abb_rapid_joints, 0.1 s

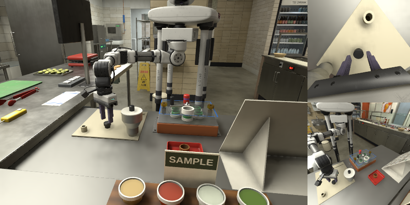R joints 55 92 -92 82 -88 89 -135, 812 -147 45, 0 0 -100, -33 -95 0, 46. Torso joints 640. Base. Camera 1449 338 418, -87 -35 -36, -38 93 1
MoveAbsJ [55.2,92.3,-91.7,81.6,-87.6,88.8,-134.5], vmax, fine, tool0;
g_MoveTo 46.0;
Set_torso [639.7];
Set_base [0.0,0.0,0.0];

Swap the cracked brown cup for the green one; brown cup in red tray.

MoveAbsJ [55.0,91.6,-92.3,81.5,-88.2,88.1,-134.5], vmax, fine, tool0;
